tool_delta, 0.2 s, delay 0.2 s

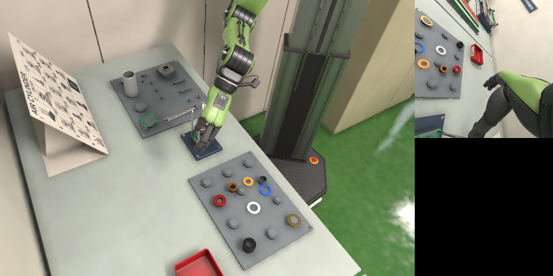R 10 715 618, -46 89 6, -12 1 -99, 96, tips 15 -12 123, 24 106 124, 6 106 125, -10 40 66. Base. Camera 881, 2 77 64, 100 -3 0

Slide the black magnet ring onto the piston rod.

R522500540t500500500i500500500m500500500r500500500 B500500500
